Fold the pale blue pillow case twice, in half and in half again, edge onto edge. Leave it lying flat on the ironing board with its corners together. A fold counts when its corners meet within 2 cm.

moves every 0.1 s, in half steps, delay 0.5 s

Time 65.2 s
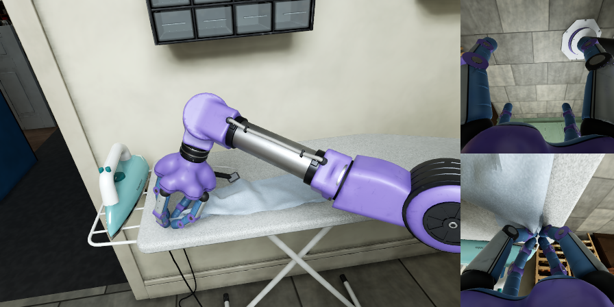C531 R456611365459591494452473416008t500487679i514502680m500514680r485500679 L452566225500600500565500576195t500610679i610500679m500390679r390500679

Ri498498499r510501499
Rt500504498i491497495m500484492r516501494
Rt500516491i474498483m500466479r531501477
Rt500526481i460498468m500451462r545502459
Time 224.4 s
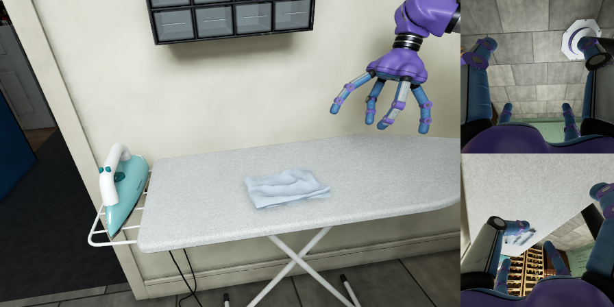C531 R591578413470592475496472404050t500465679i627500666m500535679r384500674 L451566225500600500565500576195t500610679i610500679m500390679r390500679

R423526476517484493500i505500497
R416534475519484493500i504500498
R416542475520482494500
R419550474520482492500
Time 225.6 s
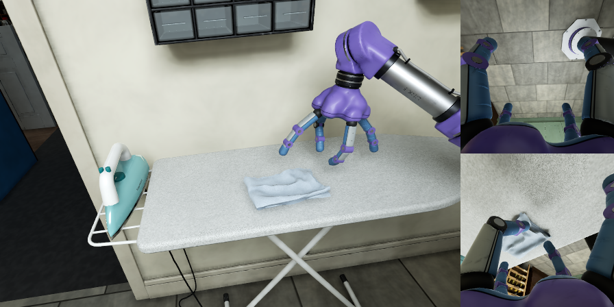C531 R556597403484599495520498402050t500465679i640500661m500535679r375500671 L452566225500600499565501576195t500610679i610500679m500390679r390500679

R498524499
R500518500500500500500
R500512500
hold
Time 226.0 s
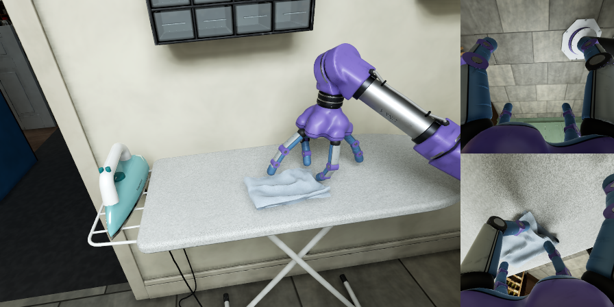C531 R548608401490599496524498403050t500465679i640500661m500535679r375500671 L451566225500600500565500576195t500610679i610500679m500390679r390500679

hold
hold
R501508498
hold
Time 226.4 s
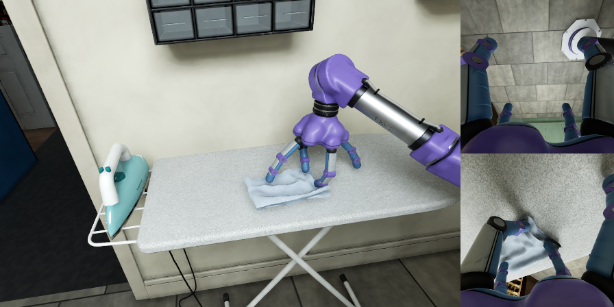C531 R548611401491599496524499403049t500466678i640500661m500535679r375500671 L451566225500600500565500576195t500610679i610500679m500390679r390500679

hold
Rm500509499
hold
Rm500510500
Rm500513501
Rm500514501
hold
Rm500508501
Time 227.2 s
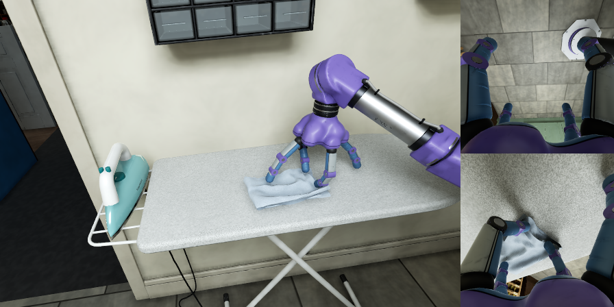C531 R548611401490599497524499403053t500466678i640500661m500539677r375500671 L451566225500600500565500576195t500610679i610500679m500390679r390500679

hold
hold
hold
hold
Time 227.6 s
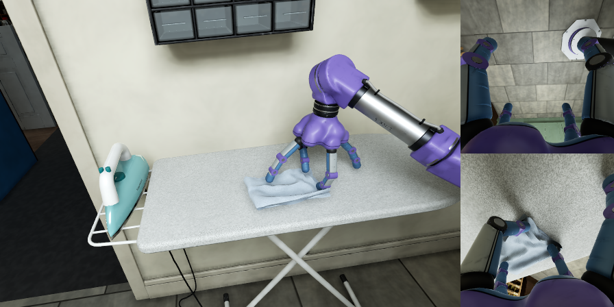C531 R548611401490599497524499403064t500467678i640500661m500551678r375500671 L451566225500600500565500576195t500610679i610500679m500390679r390500679

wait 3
Rm500516501
hold
Rm500516501
hold
hold
Rm501504500
hold
hold
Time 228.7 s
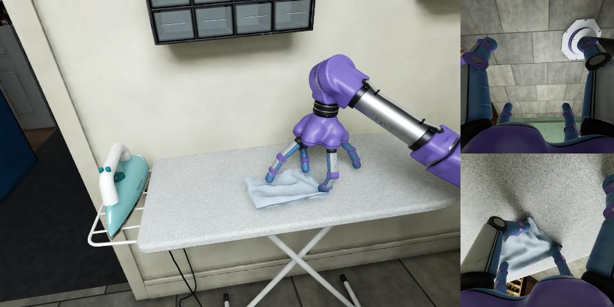C531 R548611401490599497524499403076t500467678i640500661m499562679r375500671 L451566225500600500565500576195t500610679i610500679m500390679r390500679

hold
hold
hold
R501502498
R501496498
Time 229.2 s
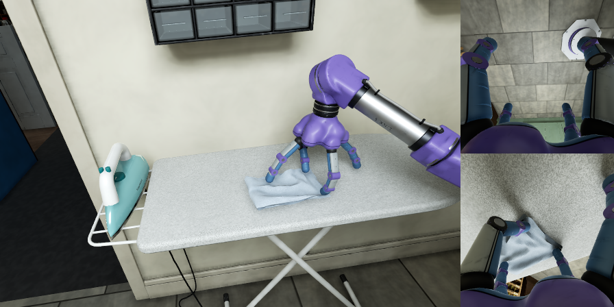C531 R548611401490599497524499403082t500467678i640500661m500569679r375500671 L451566225500600500565500576195t500610679i610500679m500390679r390500679

R501490498
R500484500
R502476501501500503500
R506470501502500505500
R522466504497502505500
R522476506496504503500
R511490505
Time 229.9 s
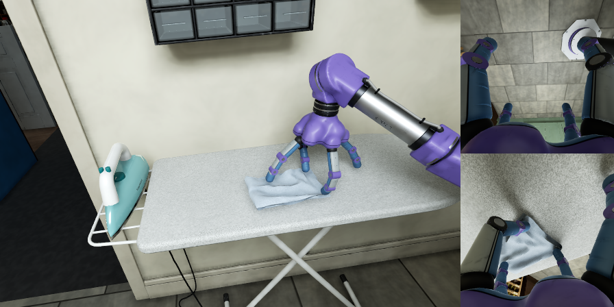C531 R548610401491599496524499403084t500466679i640500661m500569679r375500671 L451566225500600500565500576195t500610679i610500679m500390679r390500679

hold
R500500500
R510492503497502501500
R522480506496504503500
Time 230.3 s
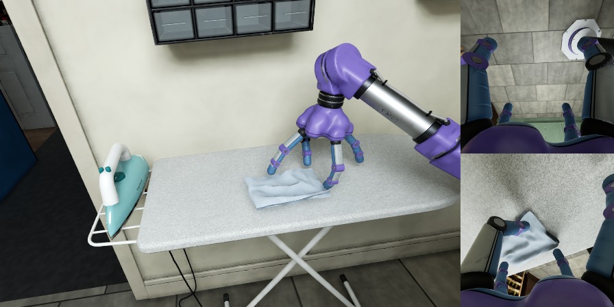C531 R551604401488599496523499403085t500465679i640500661m500570679r375500671 L451566225500600500565500576195t500610679i610500679m500390679r390500679

R531472510494506504500
R532470511494508504500
R531470510494506504500
R532470511492506503500
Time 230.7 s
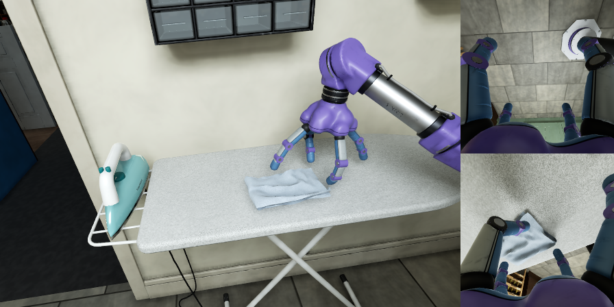C531 R551603401487599496522498403085t500465679i640500661m500570679r375500671 L451566225500600500565500576195t500610679i610500679m500390679r390500679

R548462516488510506500
R567452521485514508500
R582450524482516509500
R584456523480518508500
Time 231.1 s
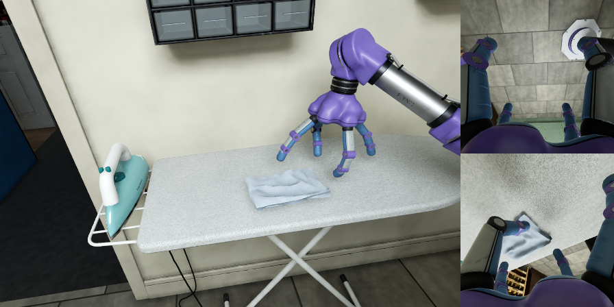C531 R557597403485599493518496402085t500465679i640500661m500570679r375500671 L451566225500600500565500576195t500610679i610500679m500390679r390500679

R582466524480516508500
R578472522483516507500
R566480521486514506500
R552486516488510506500
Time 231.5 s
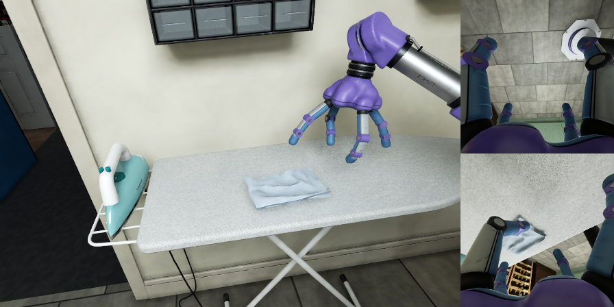C531 R569588407479597486510488401085t500465679i640500661m500570679r375500671 L452566225500600500565500576195t500610679i610500679m500390679r390500679

R532492511491506505500
R515496505
hold
hold
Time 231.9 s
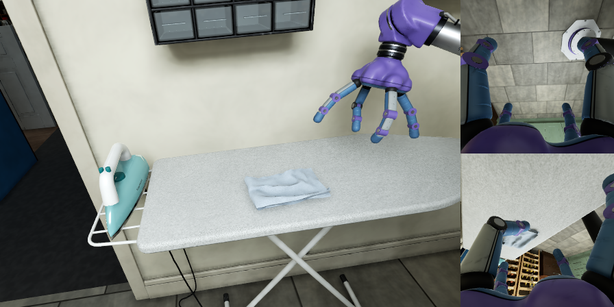C531 R583582410473594478500477403085t500465679i640500661m500570679r375500671 L451566225500600500565500576195t500610679i610500679m500390679r390500679

Rt500482500i499500500m500517500r510500506
Rt500476504i486500510m500514501r512500507
Rt500470505i485500510m500512501r513500507
Rt500470502i486500509m500508501r509500504
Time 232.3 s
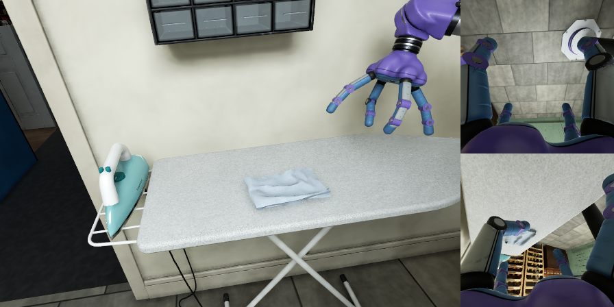C531 R591580412469591473496471404085t500465679i640500661m500570679r375500671 L451566225500600500565500576195t500610679i610500679m500390679r390500679

Rt500470499i486500508m500507500
Rt500475498i487500507m500507500
Rt500484499i488500506m500507500
Rt500490500i490500505m500506500
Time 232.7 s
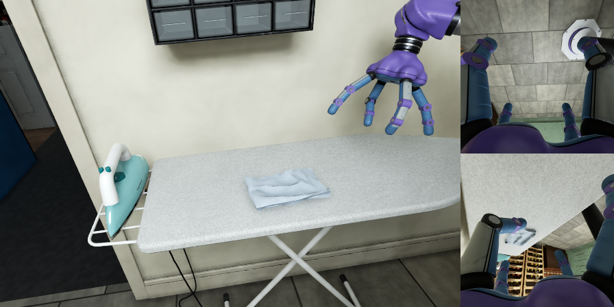C531 R591580412469591473496471404116t500447681i634500665m500582679r384500676 L451566225500600500565500576195t500610679i610500679m500390679r390500679

Rt500492499i494500503m500506500
Rt500491499m500506500
Rt500489498m500505500
Rt500490498m500505500
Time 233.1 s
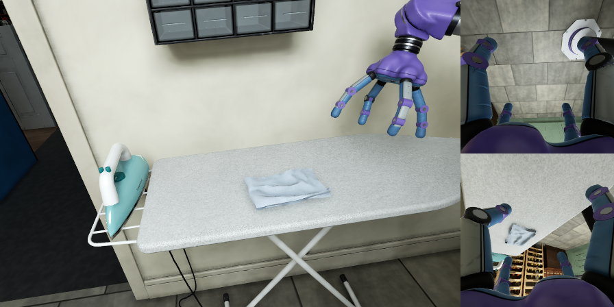C531 R591580412469591473496471404158t500412682i617500675m500590680r390500679 L451566225500600500565500576195t500610679i610500679m500390679r390500679

Rt500491498m500505499
Rt500495499m500505499
Rm500505499
Rm500504500
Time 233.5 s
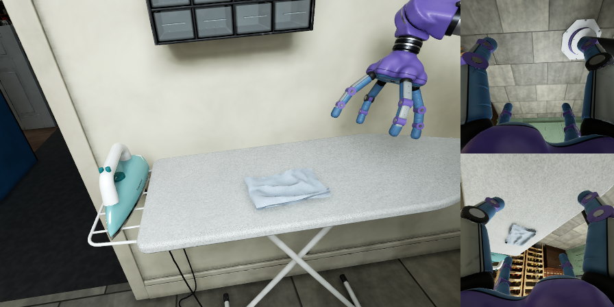C531 R591580412469591473496471404177t500401681i610500679m500598680r390500679 L451566225500600500565500576195t500610679i610500679m500390679r390500679

Rm500504500
Rm500504500
hold
hold
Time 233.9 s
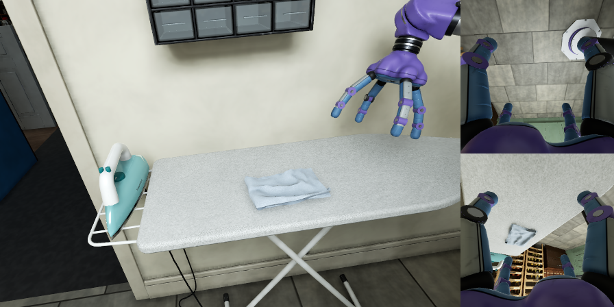C531 R591580412469591473496471404193t500390679i610500679m500603679r390500679 L451566225500600500565500576195t500610679i610500679m500390679r390500679

hold
hold
hold
hold
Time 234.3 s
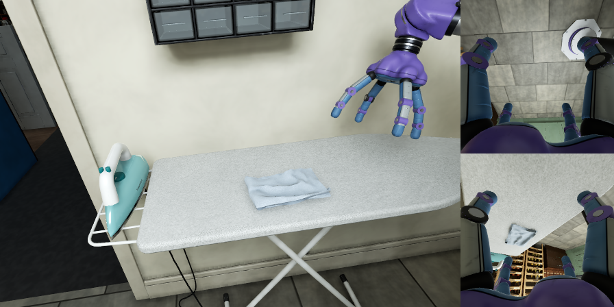C531 R591580412469591473496471404195t500390679i610500679m500609679r390500679 L451566225500600500565500576195t500610679i610500679m500390679r390500679

hold
hold
hold
hold
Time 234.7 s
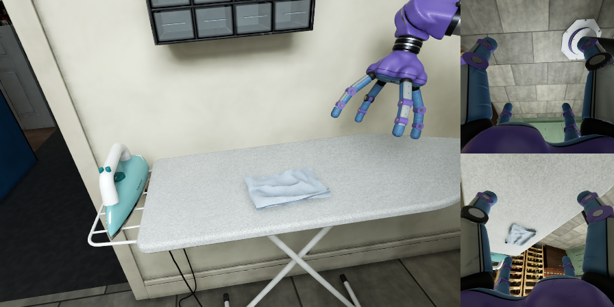C531 R591580412469591473496471404195t500390679i610500679m500610679r390500679 L451566225500600500565500576195t500610679i610500679m500390679r390500679

done
